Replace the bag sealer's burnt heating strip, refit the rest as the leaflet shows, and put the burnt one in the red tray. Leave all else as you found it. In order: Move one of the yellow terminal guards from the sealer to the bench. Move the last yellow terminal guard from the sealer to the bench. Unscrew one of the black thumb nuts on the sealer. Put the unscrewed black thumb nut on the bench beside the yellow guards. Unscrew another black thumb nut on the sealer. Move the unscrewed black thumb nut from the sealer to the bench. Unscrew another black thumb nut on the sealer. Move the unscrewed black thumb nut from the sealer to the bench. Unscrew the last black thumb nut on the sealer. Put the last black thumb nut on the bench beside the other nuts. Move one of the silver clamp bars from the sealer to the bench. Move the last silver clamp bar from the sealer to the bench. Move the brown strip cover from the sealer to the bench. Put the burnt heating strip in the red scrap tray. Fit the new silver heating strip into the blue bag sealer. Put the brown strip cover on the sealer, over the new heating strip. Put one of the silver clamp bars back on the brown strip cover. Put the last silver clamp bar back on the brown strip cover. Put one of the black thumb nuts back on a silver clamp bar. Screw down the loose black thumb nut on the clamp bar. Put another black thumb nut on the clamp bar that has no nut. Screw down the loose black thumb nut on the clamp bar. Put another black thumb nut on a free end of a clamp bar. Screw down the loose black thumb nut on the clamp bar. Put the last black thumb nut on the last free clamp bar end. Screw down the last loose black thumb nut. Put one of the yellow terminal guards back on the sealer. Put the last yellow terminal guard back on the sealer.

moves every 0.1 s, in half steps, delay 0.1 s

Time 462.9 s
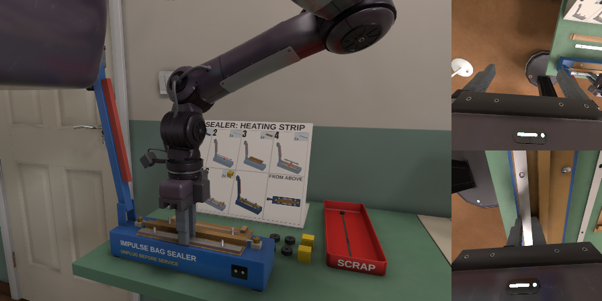C510 R481570380500600500536500593015e543471355 L404488452500600500594500465110e349412401

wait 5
R499500497500500500514
R499500497500500500505
hold
hold
hold
hold
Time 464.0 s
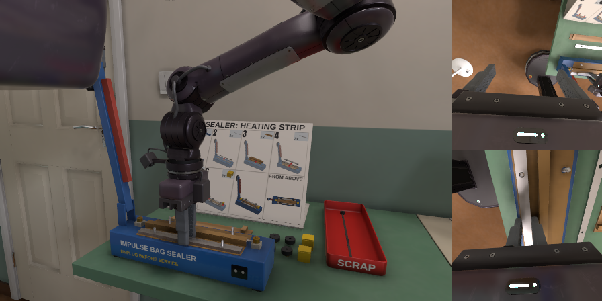C510 R481570380500600500536500593016e543471355 L404488452500600500594500465110e349412401

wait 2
R501496498
R501492498
R501488498
R501486498502498501500
R501484498
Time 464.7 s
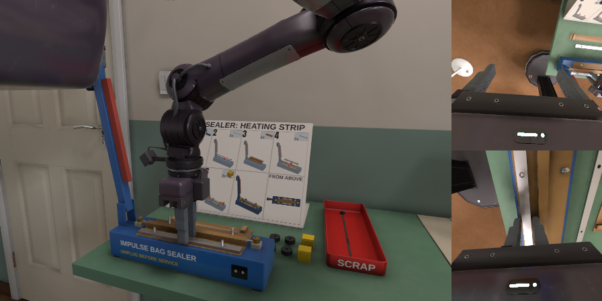C510 R481569380500600500536500593020e543470355 L404488452500600500594500465110e349412401

R503480504
R509474518
R514472534500500500505
R523482556
R530494575500500500503
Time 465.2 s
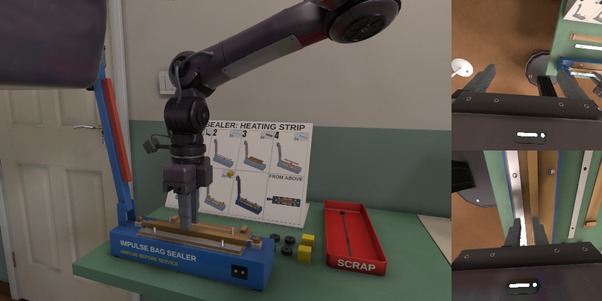C510 R482563385500600501535499594020e544467355 L404488452500600500594500465110e349412401

R531504578
R530510575e480494523
R528518570
R524528563
R518540545
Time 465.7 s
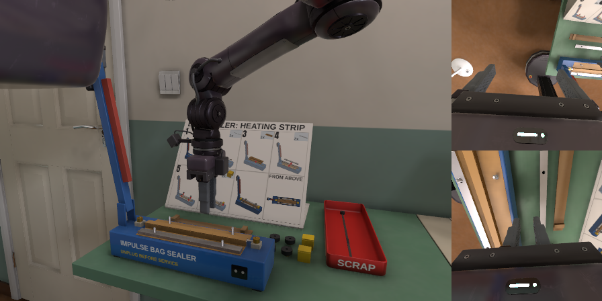C510 R491565406500600500535500594023e540465360 L404488452500600500594500465110e349411401

R514544527
R509546513
R505542507
R504536500
R501528498
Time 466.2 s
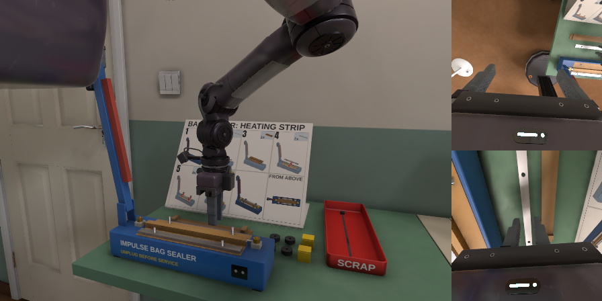C510 R494577414500600500535500594023e534471363 L404488452500600500594500465110e349412401

R499518497
R499510497
R500504496
hold
hold
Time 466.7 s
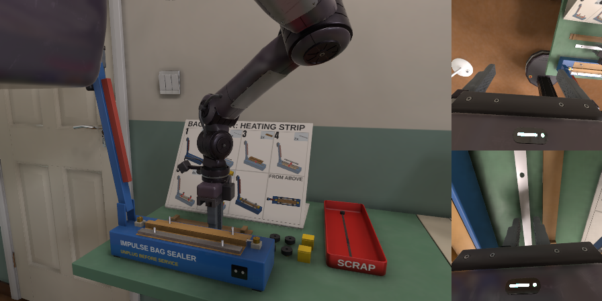C510 R494582414500600500535500594023e533474363 L403488452500600500594500465110e349412401

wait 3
R501500498
R501504498
R500506496
R500506496500502500500
R501506498
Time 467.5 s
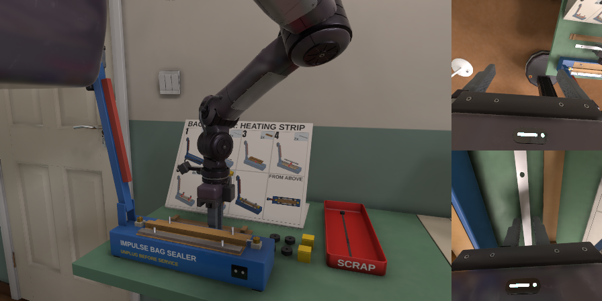C510 R494583414500600500535500594023e533475363 L403488452500600500594500465110e349412401

R501506498
R499508497
R499506497
R501504498
R502502496
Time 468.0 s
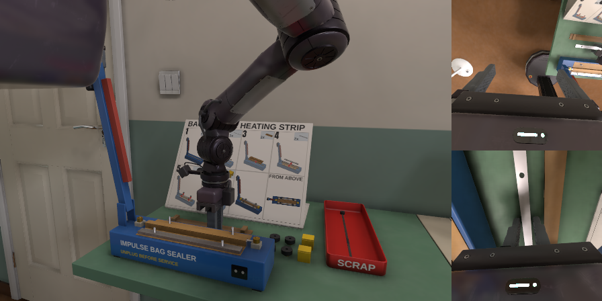C510 R494585414500600500536500593023e532476364 L404488452500600500594500465110e349412401

hold
hold
hold
R501498498500502500492
hold
hold
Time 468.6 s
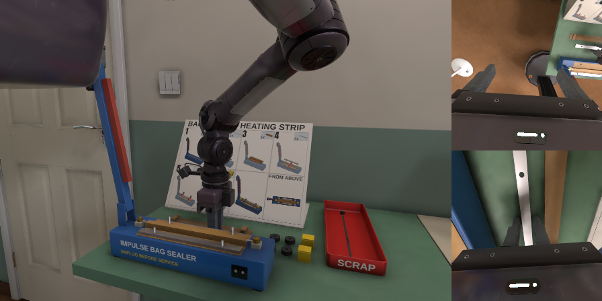C510 R494585414500600500536500593023e532476364 L404488452500600500594500465110e349412401

hold
R499498497500500500493
hold
hold
hold
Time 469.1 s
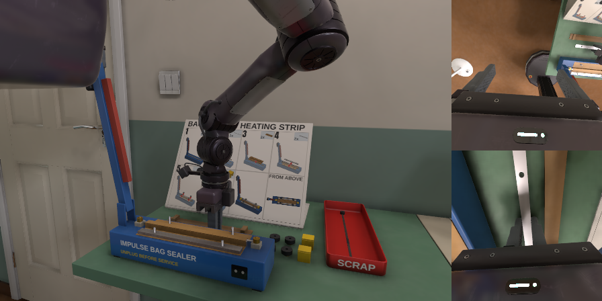C510 R494585414500600500537500593015e532476364 L404488452500600500594500465110e349412401

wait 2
R502492496
R502484496500498500500
R501472498e504482504
R499462497e509476504
R497452492e514474498
R496446485500498500500
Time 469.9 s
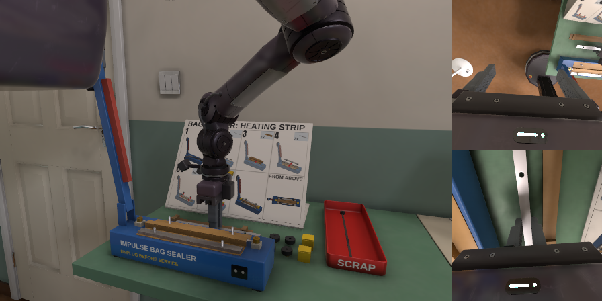C510 R494580414500600500536500593015e534473364 L403489452500600500594500465110e349412401

R495442479
R491442473
R486452462
R482464451
R480478446
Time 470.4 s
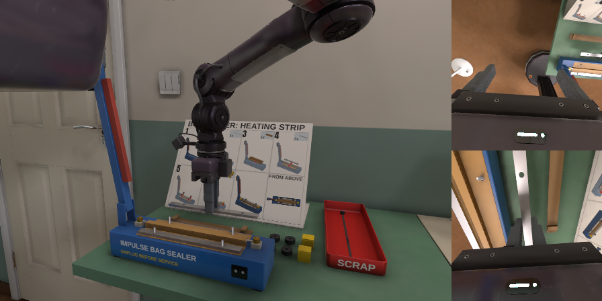C510 R491565408500600501535499594015e540466360 L404488452500600500594500465110e349412401

R480490446
R482502451
R486508464
R492510480
R497510492e496500503
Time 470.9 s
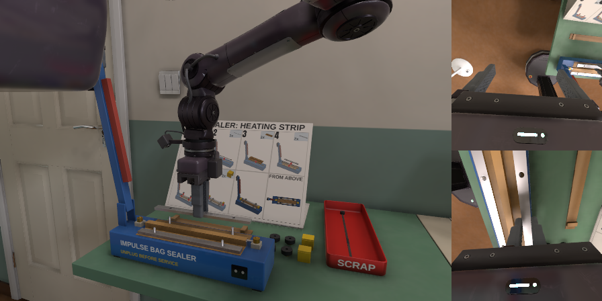C510 R486563395500600500535500594015e543467357 L404488452500600500594500465110e349412401

R500506496
R501502498
hold
hold
hold
hold
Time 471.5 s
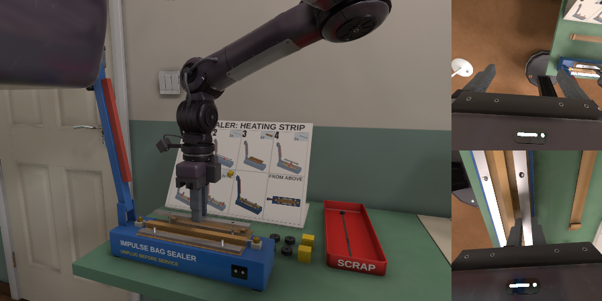C510 R486565394500600500535500594015e542467357 L404488452500600500594500465110e349412401

hold
hold
hold
R500500496500502500500
R500502496
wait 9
R502500496
hold
R501500498
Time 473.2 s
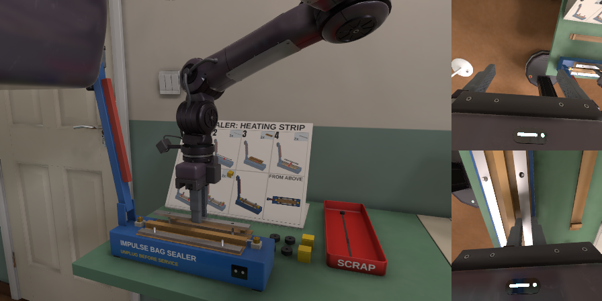C510 R486565394500600500536500593015e542467357 L404488452500600500594500465110e349412401

R501500498
R501502498
R501502498
R501502498
R501502498
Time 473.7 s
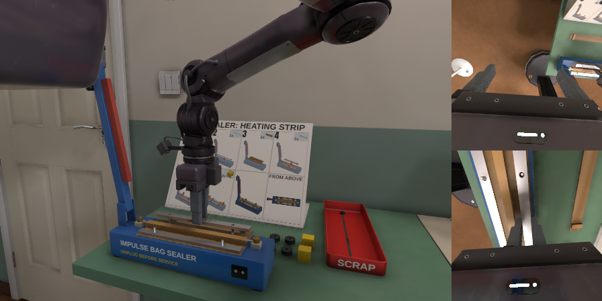C510 R486566394500600500536500593015e542467357 L404488452500600500594500465110e349412401

R499502497
R499502497
R501502498
R501504498
hold
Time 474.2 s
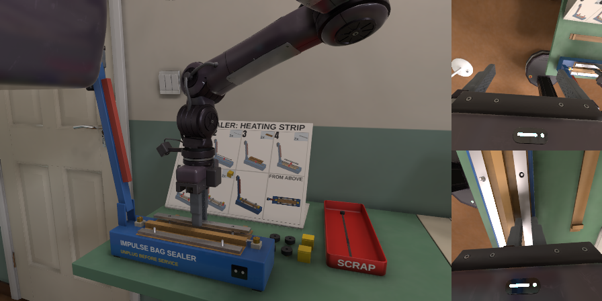C510 R486567394500600500536500593015e542468357 L404488452500600500594500465110e349412401

R502502496
R502502496
R499504497
R499504497
hold
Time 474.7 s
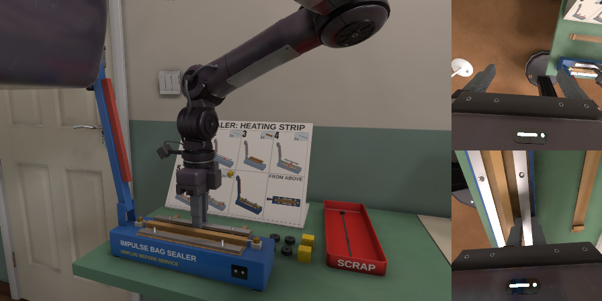C510 R486568394500600500536500593015e542468357 L404488452500600500594500465110e349412401

R501502498
R501504498
hold
R499502497
R499502497
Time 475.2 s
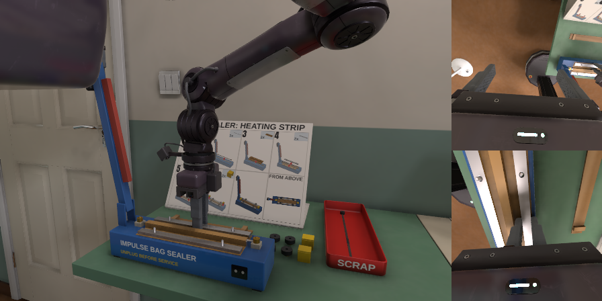C510 R486570394500600500536500593015e542469357 L404488452500600500594500465110e349412401

R502502496
R502502496
R501504498
hold
R501498498
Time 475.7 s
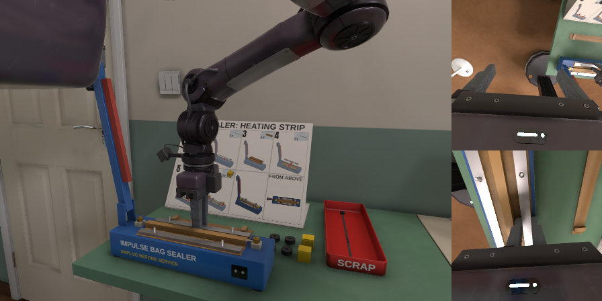C510 R486570394500600500536500593015e542469357 L403488452500600500594500465110e349412401

hold
hold
hold
hold
hold
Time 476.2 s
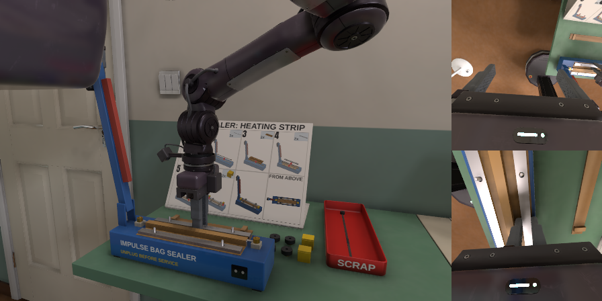C510 R486570394500600500536500593015e542469357 L404488452500600500594500465110e349412401

R500500496500502500515
R499500497500502500505
hold
hold
hold
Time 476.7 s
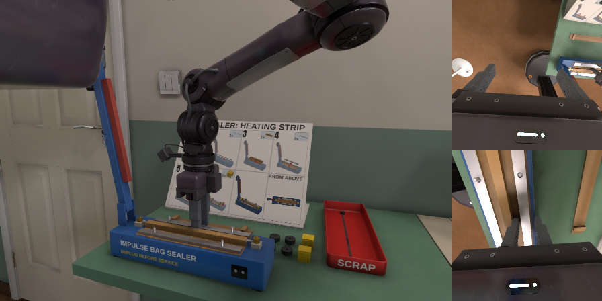C510 R486570394500600501537499593027e542470357 L404488452500600500594500465110e349412401

R499498493500498500492
R500498496
hold
hold
hold
